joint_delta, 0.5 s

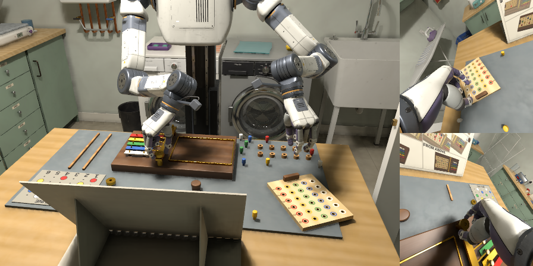R joints 29 1 -45 88 -16 -107 84, 545 -59 933, 0 0 -100, 67 -74 -1, 18, tips 15 24 124, 15 69 126, 7 44 71, -10 41 64, -21 41 57. L joints 24 46 -28 106 22 -81 54, 561 342 988, 0 0 -100, -91 -41 0, 12, tips 11 -26 124, 21 -72 125, 6 -34 78, -12 -67 121, -18 -33 68. Torso joints 840. Base. Camera 1418 181 1490, -87 -11 -48, -12 99 -2

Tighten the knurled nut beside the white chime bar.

R500500500500500500500486t484511500i516490500m500500500r500500500l500500500 L500500500500500500500499t500500500i500500500m500500500r500500499l500500500 B500500500
